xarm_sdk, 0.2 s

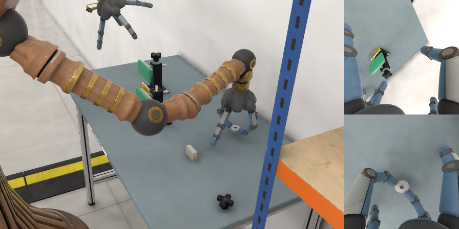R 820 -298 30, 0 0 -100, 30 -95 0, 32, tips 0 -27 162, 127 0 171, 0 25 162, -128 0 172. L 620 296 268, 54 6 -84, -2 100 6, 141, tips 0 81 179, 146 0 157, 0 -80 179, -146 0 157. Base. Camera 45 -1270 826, 39 76 -52, 89 -45 2
right.set_servo_cartesian([819.6, -297.9, 29.8, 179.9, 0.0, 17.6])
right.set_gripper_position(139)
right.move_thumb(0.0, -26.5, 162.0)
right.move_index(126.8, -0.2, 171.0)
right.move_middle(0.0, 25.0, 162.1)
right.move_ring(-127.6, -0.2, 172.0)
left.set_servo_cartesian([619.8, 295.6, 267.8, 176.1, 32.7, 179.0])
left.set_gripper_position(615)
left.move_thumb(0.0, 80.6, 178.7)
left.move_index(146.3, 0.0, 157.3)
left.move_middle(-0.4, -80.2, 179.0)
left.move_ring(-145.5, 0.0, 157.4)
base.move(0.0, 0.0, 0.0)

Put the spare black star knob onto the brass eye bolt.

right.set_servo_cartesian([806.8, -285.8, 73.3, 180.3, 0.0, 23.3])
right.set_gripper_position(74)
right.move_thumb(0.0, -15.7, 155.1)
right.move_index(119.1, -0.2, 175.1)
right.move_middle(0.0, 8.7, 152.1)
right.move_ring(-130.0, -0.3, 170.3)
left.set_servo_cartesian([619.2, 295.8, 268.0, 176.1, 32.8, 179.0])
left.move_thumb(0.0, 80.8, 178.7)
left.move_index(147.0, 0.0, 157.2)
left.move_middle(-0.7, -80.3, 178.9)
left.move_ring(-145.6, 0.0, 157.3)
